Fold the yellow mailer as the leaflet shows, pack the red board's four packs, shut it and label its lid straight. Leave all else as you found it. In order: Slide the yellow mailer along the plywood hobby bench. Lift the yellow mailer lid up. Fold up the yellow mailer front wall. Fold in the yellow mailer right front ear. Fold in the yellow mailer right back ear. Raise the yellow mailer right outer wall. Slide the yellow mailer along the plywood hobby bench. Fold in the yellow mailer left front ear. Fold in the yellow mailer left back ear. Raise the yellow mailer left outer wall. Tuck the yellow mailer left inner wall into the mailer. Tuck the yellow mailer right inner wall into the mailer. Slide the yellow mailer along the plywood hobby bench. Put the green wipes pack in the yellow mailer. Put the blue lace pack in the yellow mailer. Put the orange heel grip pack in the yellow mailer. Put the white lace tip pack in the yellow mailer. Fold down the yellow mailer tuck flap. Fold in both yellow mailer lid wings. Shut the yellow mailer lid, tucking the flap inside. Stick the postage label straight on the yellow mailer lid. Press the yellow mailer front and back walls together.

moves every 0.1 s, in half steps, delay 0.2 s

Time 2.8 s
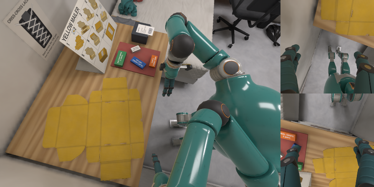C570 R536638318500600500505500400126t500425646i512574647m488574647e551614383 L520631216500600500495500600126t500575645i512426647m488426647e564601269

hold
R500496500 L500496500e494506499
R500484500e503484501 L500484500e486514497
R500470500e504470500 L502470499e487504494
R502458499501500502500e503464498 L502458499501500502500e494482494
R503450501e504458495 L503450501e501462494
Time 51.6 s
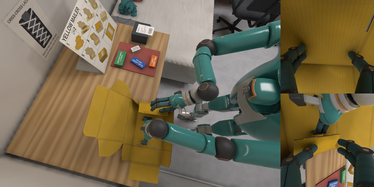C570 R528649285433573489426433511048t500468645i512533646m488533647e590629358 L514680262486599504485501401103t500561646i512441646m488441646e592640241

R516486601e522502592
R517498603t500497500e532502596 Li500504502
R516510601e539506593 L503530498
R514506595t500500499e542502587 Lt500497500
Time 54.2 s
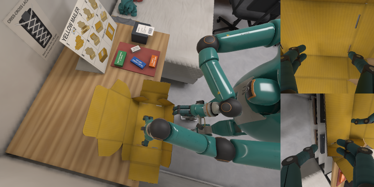C570 R557663281448585509416447512045t500468645i512530646m488530647e584616351 L514669260486599504485502401102t500560645i512441647m488441646e590637240

R483538503 L499486498
R494516501 L501496497
hold
Rt500502500i500499500m500498500
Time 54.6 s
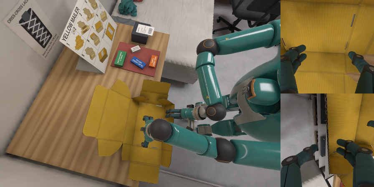C570 R552673280449585508416448512045t500468645i512530646m488530647e586620350 L514665260487599504485502401103t500561645i512441647m488441646e588635240

R500502500t500505500i500495500m500495500
Rm500495500
Rt500505500i500495500m500495500
Rt500505500i500495500m500495500
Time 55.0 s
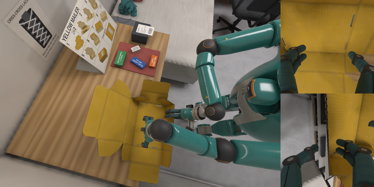C570 R551673280448585508416448512039t500471645i512528646m488527647e586620350 L514665259487599504485502401103t500561645i512441647m488441646e588635239

Rt500505500i500495500m500495500
Rt500505500i500495500m500495500
Rt500505500i500495500m500495500
Rt500505500i500495500m500495500
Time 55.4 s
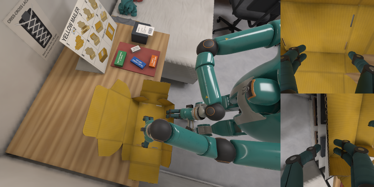C570 R551674280448585508416448512028t500477645i512522646m488522647e586620350 L514665259487599504485502401103t500561645i512441647m488441646e588635239

Rt500505500i500495500m500495500
Rt500505500i500495500m500495500
Rt500505500i500495500m500495500
Rt500505500i500495500m500495500
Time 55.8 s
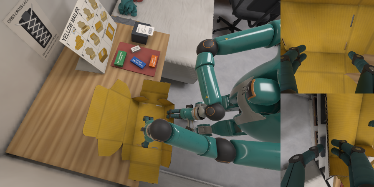C570 R551674280449585508415448512016t500483645i512516646m488516647e586620350 L514665259487599504485502401103t500561645i512441647m488441646e588635239

Rt500505500i500495500m500495500
Rt500505500i500495500m500495500
Rt500505500i500495500m500494500
Rt500505500i500495500m500494500 L499502503
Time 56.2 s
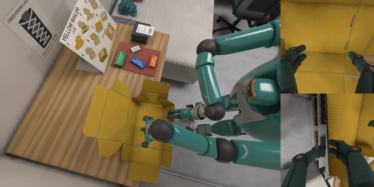C570 R551674280449585508415448512004t500489645i512511647m488511647e586620350 L514665259487599504485502401103t500561645i512441647m488441646e588635239

R502500515500504500500t500502499i500498499m500498499 L498502523500504500500
R502500534500510500500t500512494i500491496m500491495 L495500553500510500500e495488534
R502502548500514500500t500521488i500485492m500483491 L494500570500512500500e496482543
R501502551500516500500t500525485i500482491m500479489 L496502573500514500500
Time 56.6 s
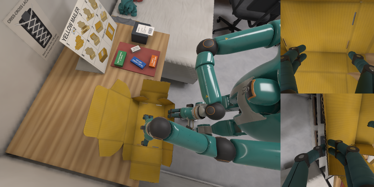C570 R552673282449585509416448514000t500491646i512508647m488509648e586620351 L513665263487599504483502402103t500561645i512441647m488441646e588635240

R502500548500514500500t500524485i500484491 L497500570500514500500
R502500548500514500500i500484492m500477488e502498534 L500504571500514500500
R502500548500516500500 L497502570501514502500
R500502549500514500500 L496500569500514500500
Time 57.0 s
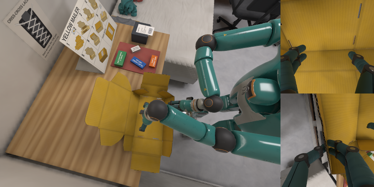C570 R552673293450585514418448523000t500493645i512506646m488508647e587622359 L513665279488599505472502404103t500561645i512441647m488441646e587630249

R501502551500514500500 L495498567500514500500
R501500551500514500500 L496498569500514500500
R501502535502512499500 L498500546500510500500
R500502514 L500500519
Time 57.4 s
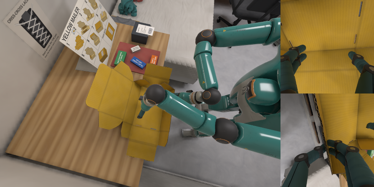C570 R552673305451585519421448532000t500493645i512506645m488509647e588622367 L512665294488599507462502407103t500561645i512441647m488441646e585622258

hold
hold
hold
R500500500
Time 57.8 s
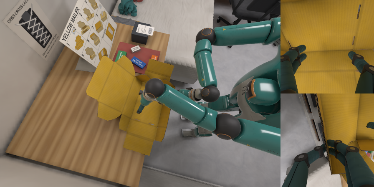C570 R553674308452585522422448534000t500493645i512506646m488508647e589622369 L512665298489599507459502409103t500561645i512441647m488441646e585618261

hold
L497500499
hold
hold
R511502510500496500500
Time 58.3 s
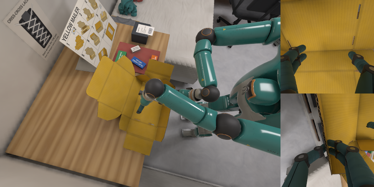C570 R553674308452585522422448534000t500493645i512506646m488508647e589622369 L511665298489599507459502409103t500561645i512441647m488441646e585617261

R520502521500492500500
R515502517
hold
hold
